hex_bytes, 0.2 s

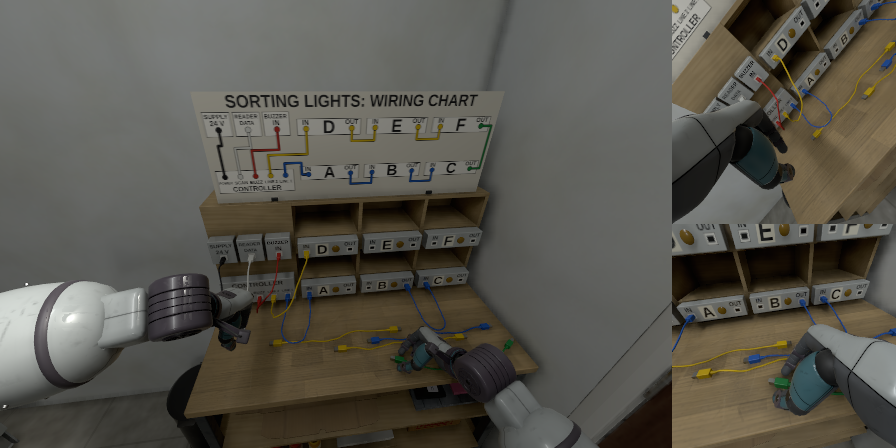R 191 671 431, -55 83 12, 30 7 95, 16, tips 21 32 153, 23 84 155, 9 54 92. L -237 511 386, -18 98 3, -14 0 -99, 11, tips 22 -36 153, 24 -80 155, 9 -55 93. Base. Head 0 29. Camera 695, 0 48 88, 100 0 0

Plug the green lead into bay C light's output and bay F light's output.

7EE81380F800800800DC8800800800800800800800800800800800800800800800E8F800800800800800800800800800800800800800800
